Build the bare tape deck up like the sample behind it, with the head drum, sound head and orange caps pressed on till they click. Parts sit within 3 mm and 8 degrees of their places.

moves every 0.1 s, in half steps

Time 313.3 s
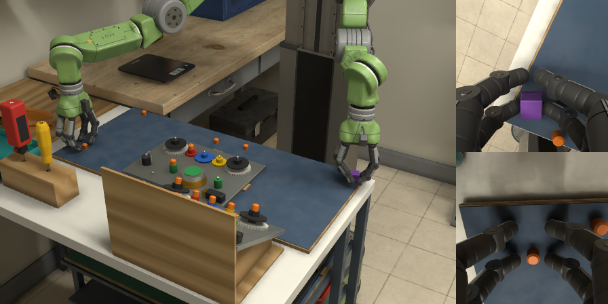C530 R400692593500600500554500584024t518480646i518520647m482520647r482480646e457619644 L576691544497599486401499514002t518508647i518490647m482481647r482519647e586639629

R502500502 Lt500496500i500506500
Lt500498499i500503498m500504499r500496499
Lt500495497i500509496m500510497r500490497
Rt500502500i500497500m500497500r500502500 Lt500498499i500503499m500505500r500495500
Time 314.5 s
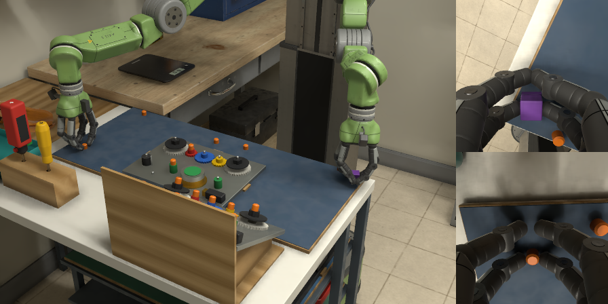C530 R400692593500600500554500584004t518489646i518509647m482514647r482486647e457619644 L576691544497599486401499514000t518505646i518494646m482483646r482516646e586639629

Rt500504500i500495500
Rt500504501i500496500
Rt500504500
Rt500502498i500495497m500493497r500505498
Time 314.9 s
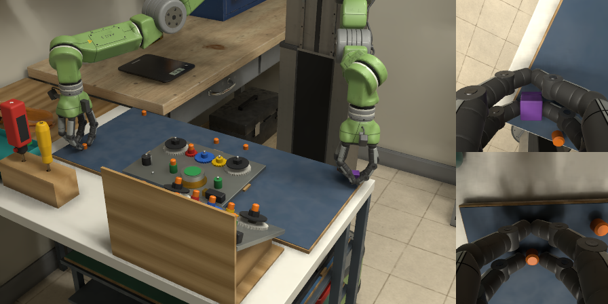C530 R400692593500600500554500584000t518493647i518506647m482514647r482486647e457619644 L576691544497599486401499514000t518505646i518494646m482483646r482516646e586639629

Rt500505496i500489494m500488495r500511496
Rt500509495i500484492m500483493r500516494
Ri500486493r500515494
Rt500509496m500485494
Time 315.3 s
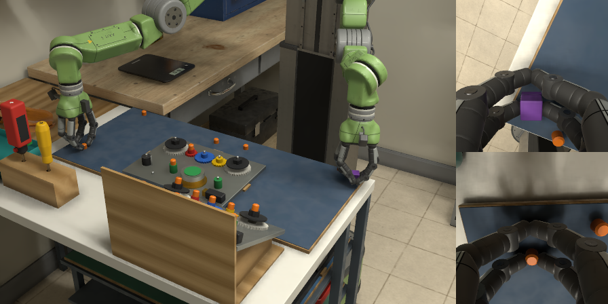C530 R400692593500600500554500584000t518493646i518504646m482511646r482487646e457619644 L576691544497599486401499514000t518505646i518494646m482483646r482516646e586639629

R502496502
R504488503
R504476503
R502456500
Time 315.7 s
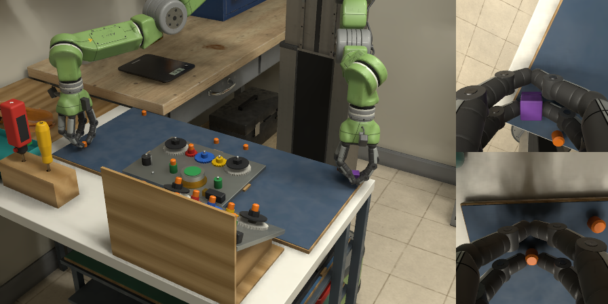C530 R400691593500600500554500584000t518493646i518504646m482511646r482487646e457620644 L576691544497599486401499514000t518505646i518494646m482483646r482516646e586639629

R506444499
R524444490
R546456479
R564474470
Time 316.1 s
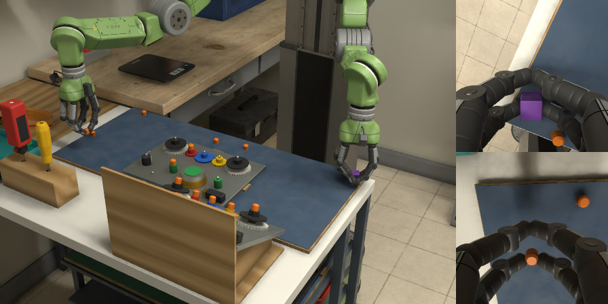C530 R405679591500600499554501584000t518493646i518504646m482511646r482487646e461621644 L576691544497599486401499514000t518505646i518494646m482483646r482516646e586639629

R573492465
R573500463
R573500461500498498500
R576500460
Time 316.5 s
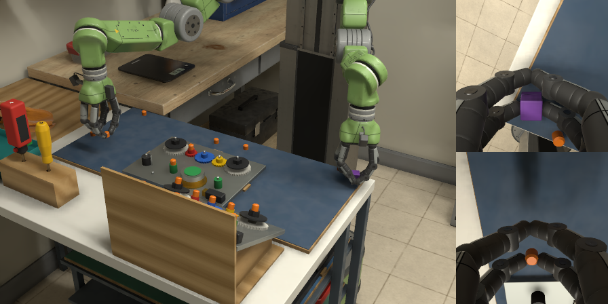C530 R421678582500600500554500584000t518493646i518504646m482511646r482487646e469625641 L576691544497599486401499514000t518505646i518494646m482483646r482516646e586639629

R573500461
R573498461
R571496463500500500500
R564502466
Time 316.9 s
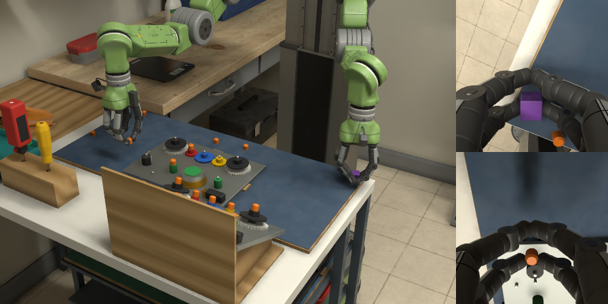C530 R436678574500600500553500585000t518493646i518504646m482511646r482487646e477627638 L576691544497599486401499514000t518505646i518494646m482483646r482516646e586639629

R556504471
R537508482
R521512493
R508508499
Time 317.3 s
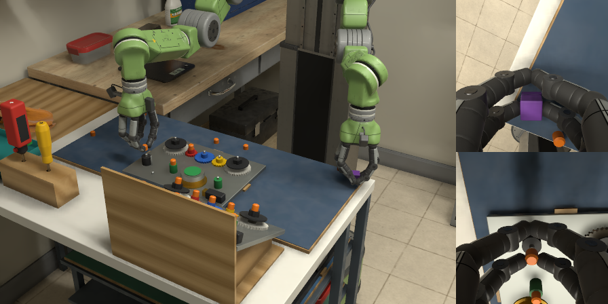C530 R445680569500600500553500585000t518493646i518504646m482511646r482487646e481628636 L576691544497599486401499514000t518505646i518494646m482483646r482516646e586639629

hold
hold
R502498502
hold
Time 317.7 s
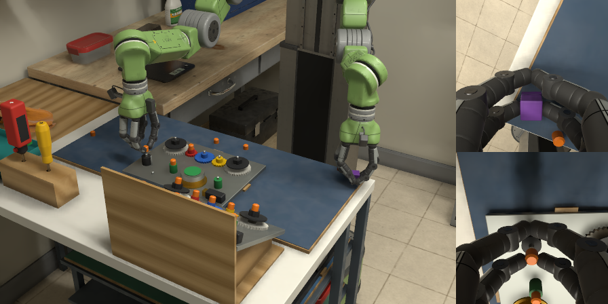C530 R446680569500600500553500585000t518493646i518504646m482511646r482487646e481628636 L576691544497599486401499514000t518505646i518494646m482483646r482516646e586639629

hold
R499502504
R499504504
R499504504
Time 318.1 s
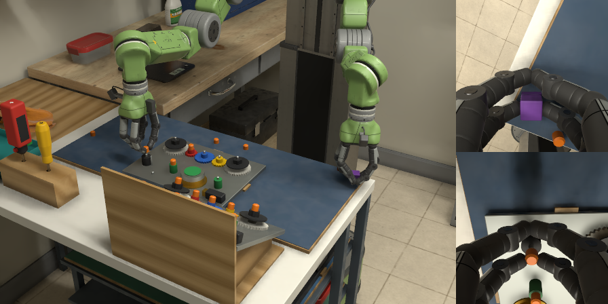C530 R446681569500600500553500585000t518493646i518504646m482511646r482487646e481628636 L576691544497599486401499514000t518505646i518494646m482483646r482516646e586639629

R500502502
R502502502
hold
R502500502
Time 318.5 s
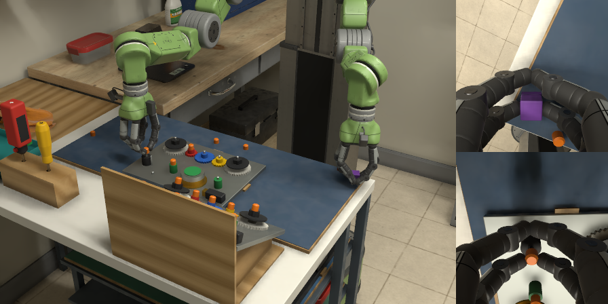C530 R446682569500600500553500585000t518493646i518504646m482511646r482487646e481628636 L576691544497599486401499514000t518505646i518494646m482483646r482516646e586639629

hold
hold
hold
hold
R499498504
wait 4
R500500500
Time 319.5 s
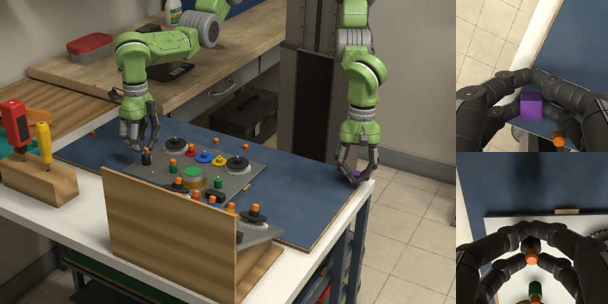C530 R445682569500600500553500585000t518493646i518504646m482511646r482487646e481628637 L576691544497599486401499514000t518505646i518494646m482483646r482516646e586639629

hold
R500500502
R499502504
R501502504
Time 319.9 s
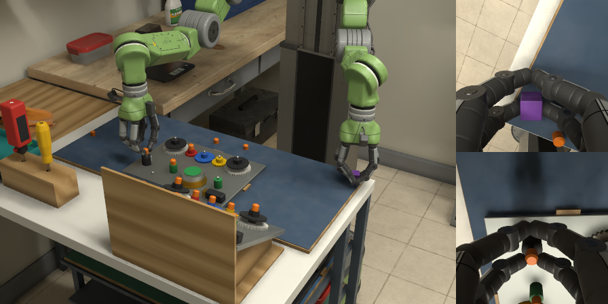C530 R445682569500600500553500585000t518493646i518504646m482511646r482487646e481628636 L576691544497599486401499514000t518505646i518494646m482483646r482516646e586639629

R502502502
hold
R500500502
R500502502
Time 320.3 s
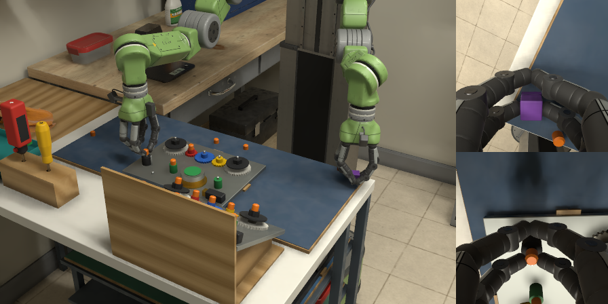C530 R445683569500600500553500585000t518493646i518504646m482511646r482487646e481628636 L576691544497599486401499514000t518505646i518494646m482483646r482516646e586639629

R500502502
R500502502
R499502504
R502502502
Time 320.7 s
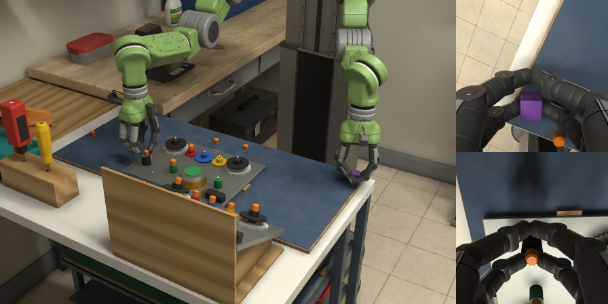C530 R445684569500600500553500585000t518493646i518504646m482511646r482487646e481629636 L576691544497599486401499514000t518505646i518494646m482483646r482516646e586639629

R500502502
hold
hold
Rt500508496m500486494
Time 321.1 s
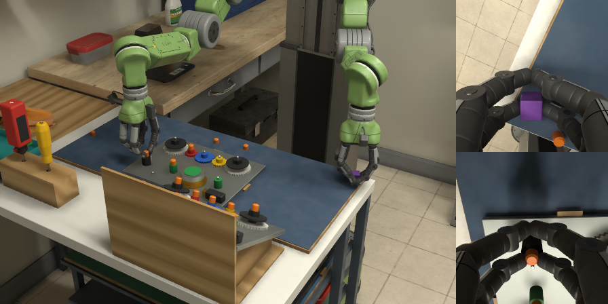C530 R445684569500600500553500585000t518493646i518504646m482511646r482487646e481629636 L576691544497599486401499514000t518505646i518494646m482483646r482516646e586639629

Rt500503498i500494496m500491496r500509496
Rt500493500i500507499m500501499r500499499
Rt500487501i500516501m500508501r500492501
Rt500487501i500516502m500509501r500491501
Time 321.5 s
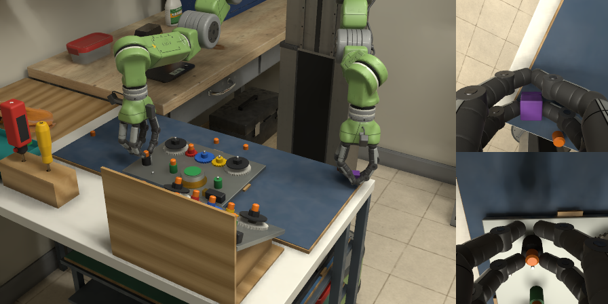C530 R445684569500600500553500585013t518484646i518513646m482516646r482484646e481629636 L576691544497599486401499514000t518505646i518494646m482483646r482516646e586639629

Rm500509501
R502498502t500497500i500505500m500504500r500497500
hold
hold
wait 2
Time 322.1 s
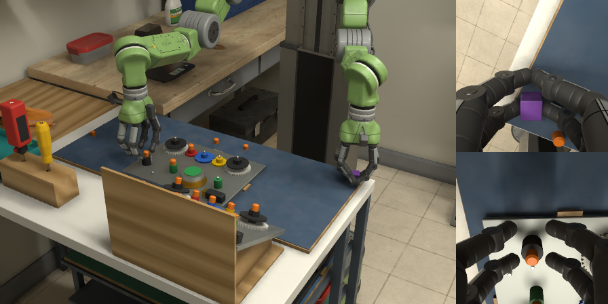C530 R445684569500600500553500585026t518479647i518521646m482521647r482479647e481629636 L576691544497599486401499514000t518505646i518494646m482483646r482516646e586639629

R502492502
R500486502
R500484502
R498484502
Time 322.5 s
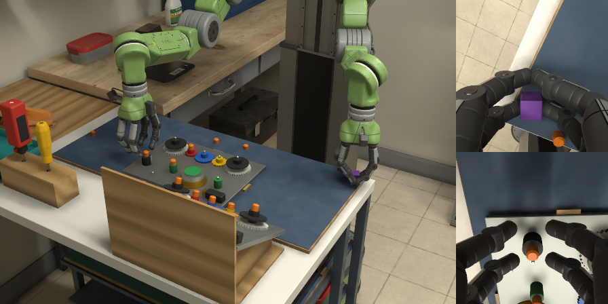C530 R445682568500600500553500585026t518479647i518521646m482521647r482479646e481628636 L576691544497599486401499514000t518505646i518494646m482483646r482516646e586639629

R500486502
R499488504
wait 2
R502498502
hold
Rt500503500i500498500m500497500r500503500
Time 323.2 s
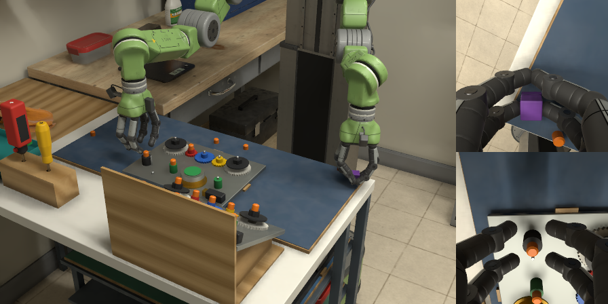C530 R445680569500600500553500585026t518479647i518521646m482521647r482479646e481628636 L576691544497599486401499514000t518505646i518494646m482483646r482516646e586639629

Rt500505500i500496500m500495500r500505500
Rt500505500i500496500m500495500
Rt500505500i500496500m500495500r500505500
Rt500505500i500496500m500495500r500505500
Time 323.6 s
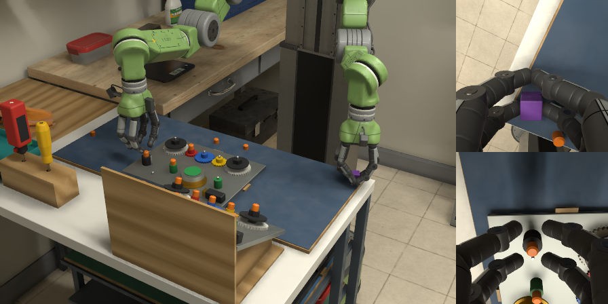C530 R445680569500600500553500585017t518484647i518517646m482516647r482484647e481628636 L576691544497599486401499514000t518505646i518494646m482483646r482516646e586639629

Rt500505500i500496500m500495500r500505500
Rt500505500i500496500m500494500r500505500
Rt500505500i500496500m500494500r500505500
Rt500505500i500496500m500494500r500505500
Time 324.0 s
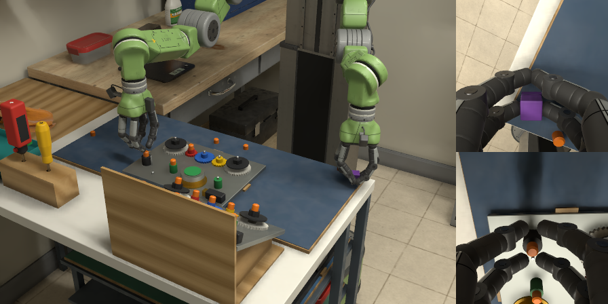C530 R445680569500600500553500585006t518491647i518512646m482510647r482489647e481628636 L576691544497599486401499514000t518505646i518494646m482483646r482516646e586639629

Rt500505500i500495500m500494500r500505500
Ri500495500r500505500
Ri500495500
Ri500497500r500502499
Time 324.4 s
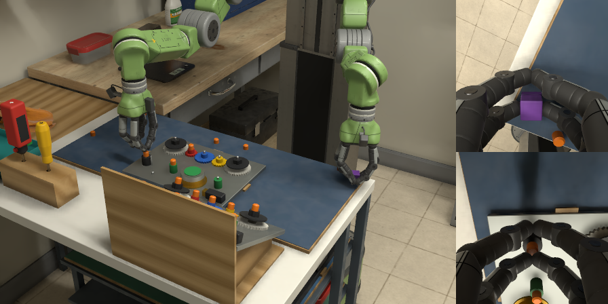C530 R445680569500600500553500585000t518495647i518508647m482507648r482493648e481628636 L576691544497599486401499514000t518505646i518494646m482483646r482516646e586639629

Rt500505498i500494497m500492496r500507497
Rt500509496i500490495m500487494r500512494
Rt500513494i500484492m500481491r500518491
Rt500512494i500484492m500482491r500518491
hold
R500500500t500510495i500485493m500484492r500516492
R500502500
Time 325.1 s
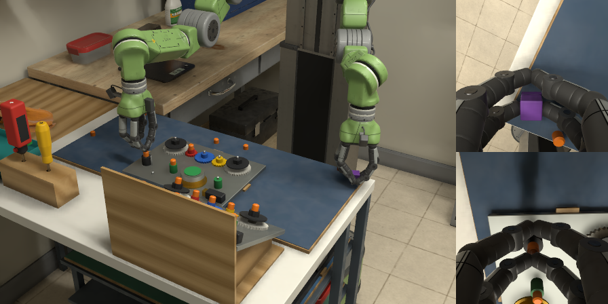C530 R445680568500600500553500585000t518497646i518507646m482505647r482494647e480627636 L576691544497599486401499514000t518505646i518494646m482483646r482516646e586639629

R502506502r500517492
R502506502
R499504504
R499506504
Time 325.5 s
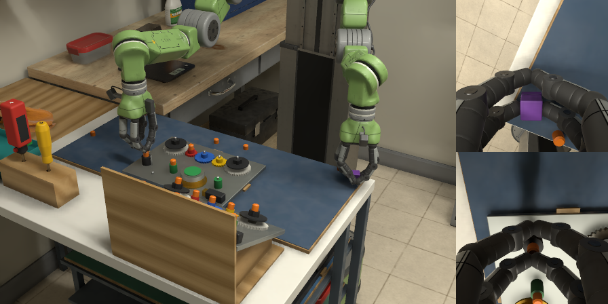C530 R445681568500600500553500585000t518497646i518507646m482504647r482494647e480628636 L576691544497599486401499514000t518505646i518494646m482483646r482516646e586639629

R502508502m500484492
R501508504
R501510504m500484492
Rt500508496i500488495m500487494r500514494
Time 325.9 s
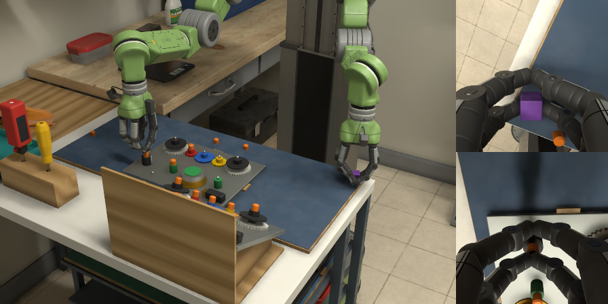C530 R445681568500600499553500585000t518497646i518507646m482504646r482494647e481628636 L576691544497599486401499514000t518505646i518494646m482483646r482516646e586639629

R501512504t500505497i500492496m500490496r500510496
Rm500491497
R499512504t500507497i500490496m500490496r500512495
R499514504t500506497i500491496r500511495
Rt500507497i500490496m500489495r500512494
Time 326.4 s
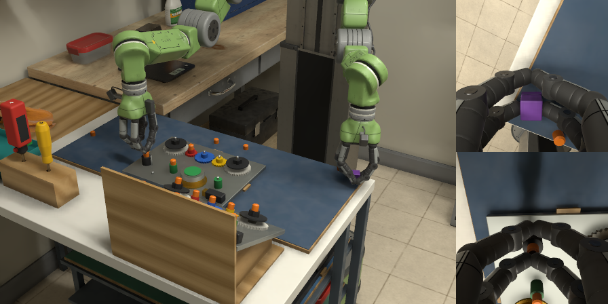C530 R445681568501600499553501585000t518496646i518508646m482504646r482493647e480628636 L577691544497599486401499514000t518505646i518494646m482483646r482516646e586639629

R499516504t500506497i500492496m500490496r500510495
hold
R499518504
R499520504
R498500500500500500500i500491497
Rr500511496
